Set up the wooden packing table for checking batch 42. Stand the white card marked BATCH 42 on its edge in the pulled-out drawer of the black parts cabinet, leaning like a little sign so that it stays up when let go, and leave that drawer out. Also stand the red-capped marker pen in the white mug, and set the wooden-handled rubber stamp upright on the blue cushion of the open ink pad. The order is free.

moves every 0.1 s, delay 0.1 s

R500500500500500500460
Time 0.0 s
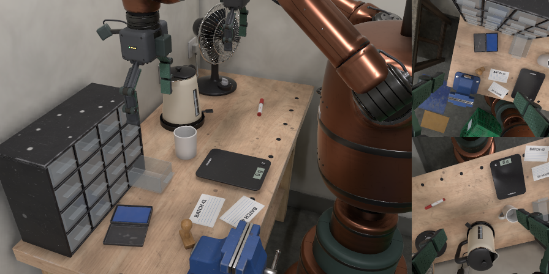C533 R528616556500600500463500407138e582578618 L475609434500600500537500593138e545548490

R501504495499503500460e500498499
R501510486498507500460e500494497
R502519475497513499462e497495494
R503526466496518499500
R504532459496522499500
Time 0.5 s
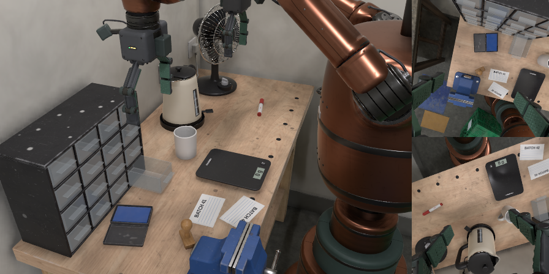C533 R528620551500600498455498411111e582576618 L475609434500600500537500593138e545548490

R504534456495524499500
R504535455494524498500 L501499500
R504535455494524499500
R504535455494524499500
R504535455494524499500e483520487
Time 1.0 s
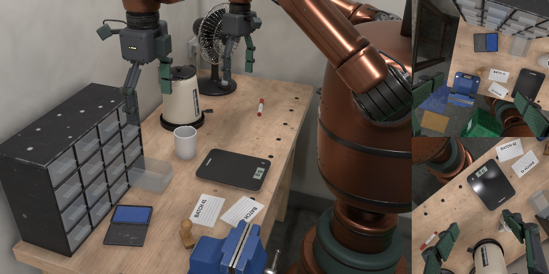C533 R530633534501600491429494430094e576580613 L475609434500600500537500593138e545548490

R504536454494524499500e482520484
R504535454494524499500e482519482
R504535454494525499500
R504535454494525499500
R504535455494525499500
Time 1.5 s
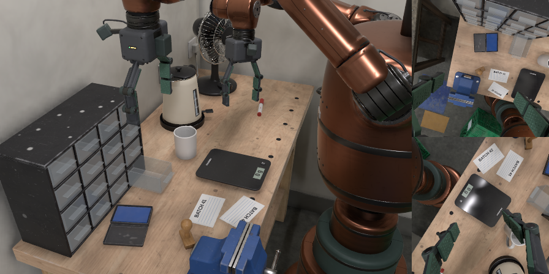C533 R531648516498599485410492458094e569587606 L475609434500600500537500593138e545548490

R504535455494524499500
R504535455494524499500
R504536455494524499500
R504535455494524499500
R504535455494525499500
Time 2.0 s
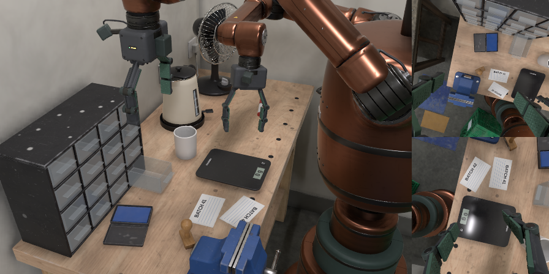C533 R533662498494598479401492491094e562593596 L475609434500600500537500593138e545548490

R503535455494525499500
R504535455494525499500
R503535455494524499500
R504535456495524499500
R503537458495523499500
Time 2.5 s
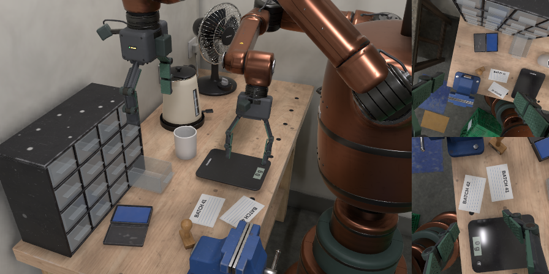C533 R534676480488596475404495526094e557600583 L475609434500600500537500593138e545548490

R503538461495523499500
R503543469495521500500
R502546477495519500500
R501546487496516500500
R501541493497512500500
